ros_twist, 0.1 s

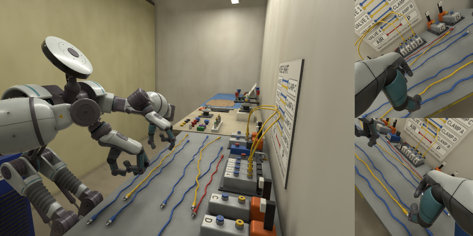R 670 -306 80, 1 3 -100, 93 37 2, 8, tips 24 38 133, 26 79 135, 9 54 93. L 660 1 74, 6 0 -100, -100 3 -6, 41, tips 21 -16 147, 22 -100 148, 9 -55 93. Base. Camera 1027 -892 433, -30 93 -22, 95 32 1

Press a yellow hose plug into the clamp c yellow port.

right_twist: {linear: {x: -0.045, y: -0.047, z: -0.002}, angular: {x: -0.08, y: 0.09, z: 0.14}}
right_gripper: {position: 0.008}
right_thumb: {thumb_x: 0.000, thumb_y: 0.000, thumb_z: 0.000}
right_index: {index_x: 0.000, index_y: 0.000, index_z: 0.000}
right_middle: {middle_x: 0.000, middle_y: 0.000, middle_z: 0.000}
left_twist: {linear: {x: -0.051, y: -0.038, z: -0.055}, angular: {x: 0.03, y: 0.00, z: 0.05}}
left_gripper: {position: 0.041}
left_thumb: {thumb_x: 0.000, thumb_y: 0.000, thumb_z: 0.000}
left_index: {index_x: 0.000, index_y: 0.000, index_z: 0.000}
left_middle: {middle_x: 0.000, middle_y: 0.000, middle_z: 0.000}
cmd_vel: {linear: {x: 0.000, y: 0.000}, angular: {z: 0.00}}
